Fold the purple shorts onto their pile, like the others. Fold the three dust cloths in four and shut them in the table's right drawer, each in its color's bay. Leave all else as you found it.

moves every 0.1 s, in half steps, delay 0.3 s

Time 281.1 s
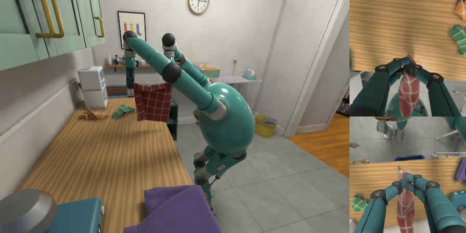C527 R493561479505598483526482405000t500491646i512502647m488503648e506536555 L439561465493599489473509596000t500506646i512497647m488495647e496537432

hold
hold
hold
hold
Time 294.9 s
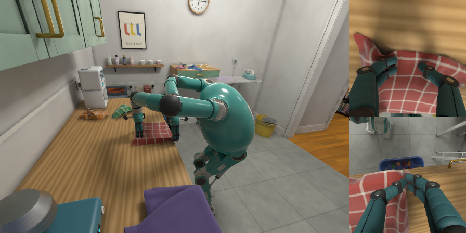C527 R503635445505598480525480405000t500491646i512502647m488503648e497570531 L447635458500600500474500597044t500531645i512470646m488470646e496564403

L493464484
L492472478
L492478468
L492478458
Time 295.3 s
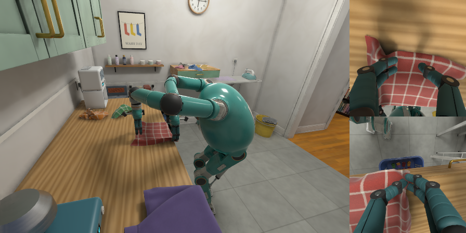C527 R503635445505598480525480405000t500491646i512502647m488503648e497570531 L447628457500600500474500597043t500531645i512471646m488470646e497563402

L491482453
L489488451
L489494453
L491498460
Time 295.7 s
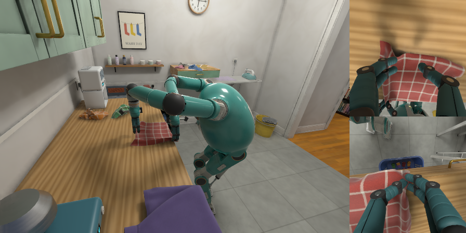C527 R503635445505598480525480405000t500491646i512502647m488503648e497570531 L445622449500600500474500597044t500531645i512470646m488470646e501562399

L496500477
hold
hold
L498502500
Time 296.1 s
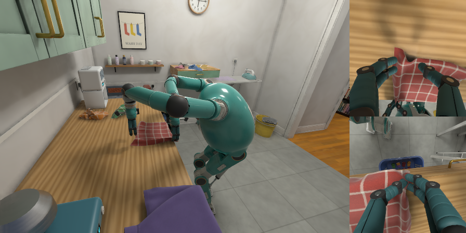C527 R503635445505598480525480405000t500491646i512502647m488503648e497570531 L443620440500600500474500597044t500531645i512470646m488470646e503563396

L498502498
L501506492
L505512487
L506520481e514498488
L506524477500502502500e515502487
